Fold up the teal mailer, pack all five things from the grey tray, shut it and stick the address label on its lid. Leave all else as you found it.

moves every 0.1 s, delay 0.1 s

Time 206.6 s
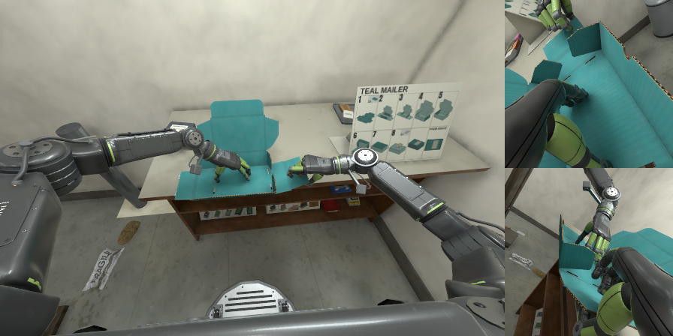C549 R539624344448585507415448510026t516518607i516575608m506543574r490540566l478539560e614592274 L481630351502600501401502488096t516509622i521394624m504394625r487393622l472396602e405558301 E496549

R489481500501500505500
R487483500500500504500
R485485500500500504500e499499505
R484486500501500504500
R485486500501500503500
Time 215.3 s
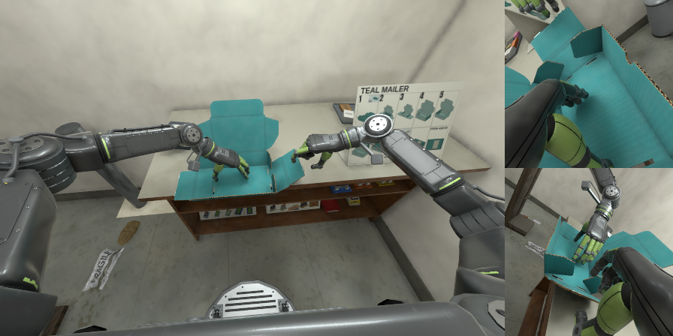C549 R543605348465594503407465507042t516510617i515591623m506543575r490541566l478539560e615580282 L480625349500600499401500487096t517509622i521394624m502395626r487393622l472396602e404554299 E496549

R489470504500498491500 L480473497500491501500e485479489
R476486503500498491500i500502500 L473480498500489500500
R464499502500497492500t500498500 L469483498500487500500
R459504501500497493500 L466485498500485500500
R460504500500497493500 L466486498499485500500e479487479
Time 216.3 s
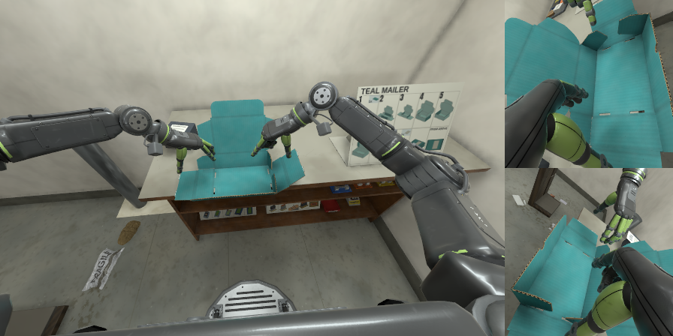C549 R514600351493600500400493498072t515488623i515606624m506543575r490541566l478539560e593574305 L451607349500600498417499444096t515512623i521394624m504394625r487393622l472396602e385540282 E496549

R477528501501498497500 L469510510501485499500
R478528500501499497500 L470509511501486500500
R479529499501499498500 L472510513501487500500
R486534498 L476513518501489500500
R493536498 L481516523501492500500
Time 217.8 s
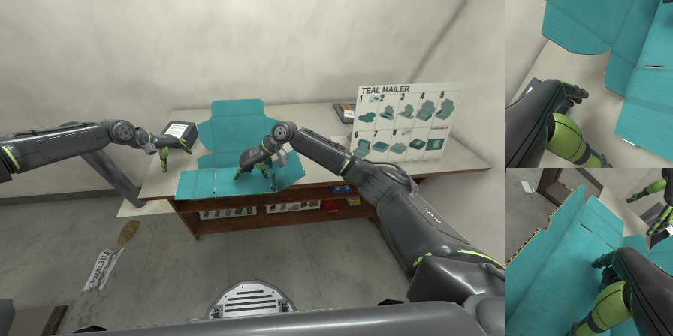C549 R499629352500600500400500495072t515488623i515606624m506543575r490541566l478539560e580584307 L428620365501600501442501418096t515512623i521394624m504394625r487393622l472396602e383546281 E496549

hold
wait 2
Lm500501500
Li498500500m500515500r500507501l500501501
Li496500500m500547485r500539496l501520507
Li495500500m501554465r502563470l505551499
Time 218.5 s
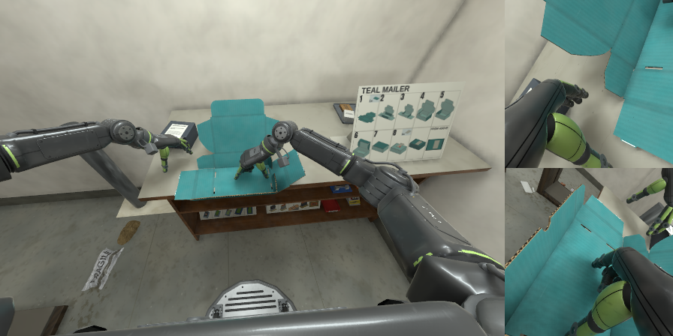C549 R500629352500600500400500495072t515488623i515606624m506543575r490541566l478539560e580584307 L428620365501600501442501418096t515512623i521394624m504398625r487395622l472396602e384545281 E496549

Li496500500m502540454r503553450l507562471
Lm502516465r502524455l505540452
Lr501504477l502513463
Ll500500485
Lr500500498l501500498
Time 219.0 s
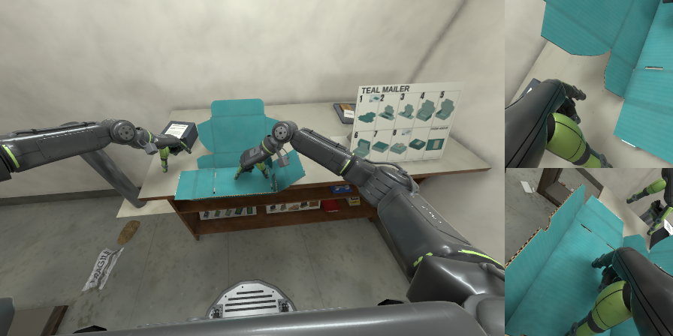C549 R499629352500600500400500495072t515488623i515606624m506543575r490541566l478539560e580584307 L428620365501600501442501418072t515512623i515394624m506456576r490460571l479462565e384545281 E496549

R501500499 Lr500500498l501500498
R501503499 Lr500500498
R501506499 Lr500500498
R501506499 Lr500500498l500500499
R501507499
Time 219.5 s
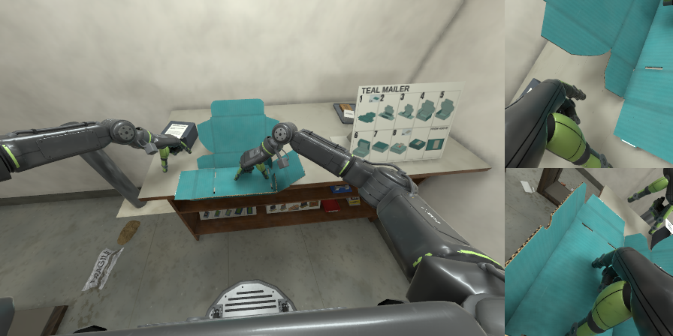C549 R499630352500600500400500495073t515487623i515606624m506543575r490541566l478539560e580585307 L428620365501600501442501418072t515512623i515394624m506456574r490460568l479462561e384545281 E496549

R502508499
Rt500502501 Ll500499499
R502508499
Rt500503501
hold
Rt500504501
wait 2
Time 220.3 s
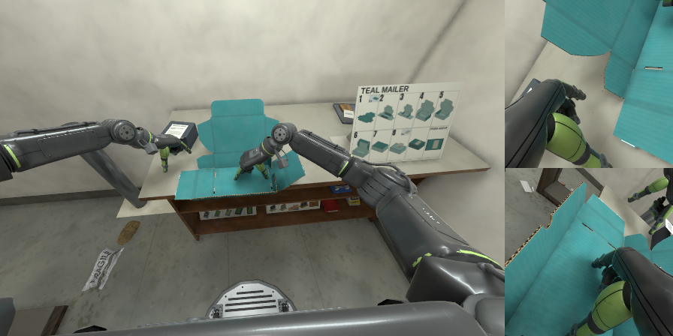C549 R499630352499600501400500495074t515486622i515606624m506543575r490541566l478539560e579585307 L428620365501600501442501418072t515512623i515394624m506456574r490460567l479461560e384545282 E496549

Rt501505502 L506502500
R502508499 L511506500
Rt501506502 L514510500501500499500
Rt500506502 L515510501502500499500
L517507501
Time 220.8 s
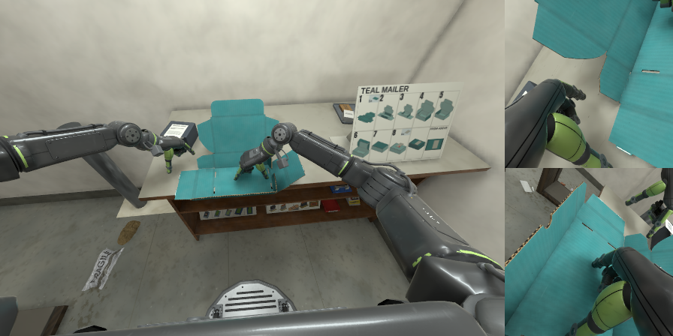C549 R499630352500600501400500495073t515486623i515606624m506543575r490541566l478539560e579585307 L432622366502600501442502418072t515512623i515394624m506456574r490460567l479461560e385546284 E496549

Rt500506502 L518503500
Ri499499500 L516501499
Rt500507502 L511501498e506494506
L505500499
hold
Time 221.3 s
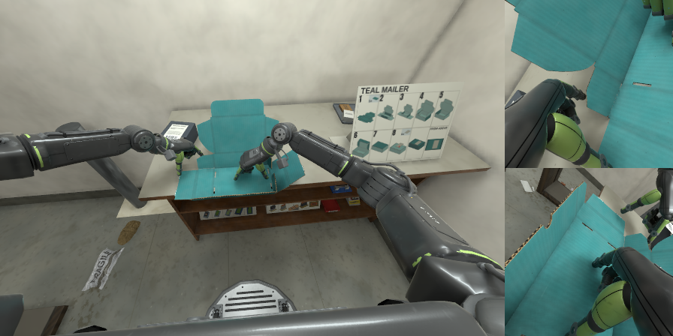C549 R499630352500600501400500495073t515487623i515606623m506543575r490541566l478539560e579585307 L440625366502600502442503418072t515512623i515394624m506456574r490460567l479461560e389545287 E496549

hold
Rt500507502
hold
Ri500498500
Rt500508502 L500500500
Ri500496501 L499500500
Ri500494502
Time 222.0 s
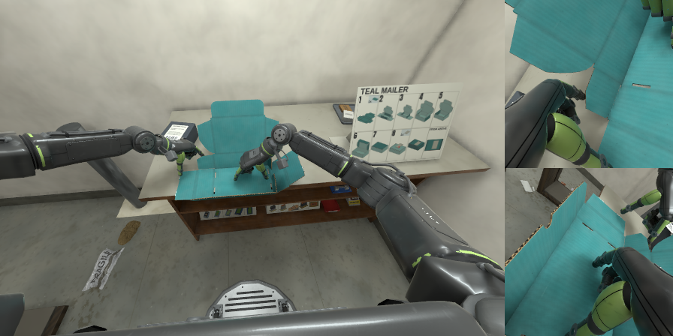C549 R499631352500600501400500495073t515487623i515607623m506543575r490541566l478539560e579585307 L440626366502600502442503418072t515512623i515394624m506456574r490460567l479461560e389545288 E496549

Ri500492503
Rt500509502i500490503
Ri500488503
Ri500487503
Ri500487503
Rt499508502i500486504 L501500497
Rt499506501 L502502493e497502497
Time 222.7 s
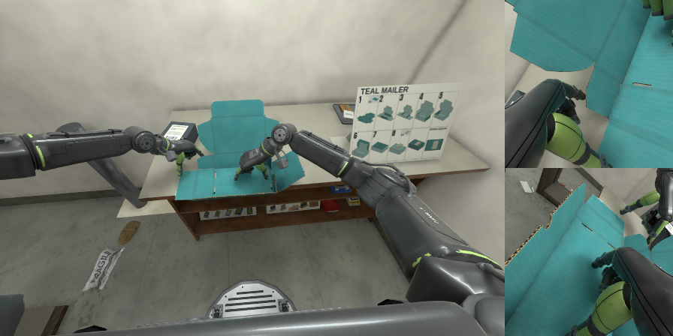C549 R499631352499600501400499495073t515486622i515605624m506543575r490541566l478539560e579586307 L440626366502600502442503418072t515512623i515394624m506456574r490460567l479461560e389545288 E496549

Ri500487503 L502503489e494504494
L503502485e491506491
L502500483501500500500
L502498481501500499500e488503486
L504494481501500499500
